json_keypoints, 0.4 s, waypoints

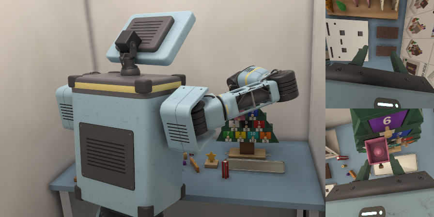R 544 -186 240, 45 16 -88, 33 -94 0, 49. L 346 234 192, -5 31 -95, 99 14 -1, 62. Base. Camera -931 -794 765, 78 55 -28, 56 -83 -8
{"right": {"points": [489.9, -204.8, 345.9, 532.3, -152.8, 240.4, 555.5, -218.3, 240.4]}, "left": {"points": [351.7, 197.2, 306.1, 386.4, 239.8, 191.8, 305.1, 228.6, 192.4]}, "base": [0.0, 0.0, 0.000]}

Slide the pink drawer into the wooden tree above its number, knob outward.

{"right": {"points": [490.9, -202.2, 344.9, 534.5, -152.6, 239.6, 556.1, -213.5, 239.7]}, "left": {"points": [351.6, 197.2, 306.1, 386.3, 239.8, 191.8, 305.0, 228.6, 192.4]}}
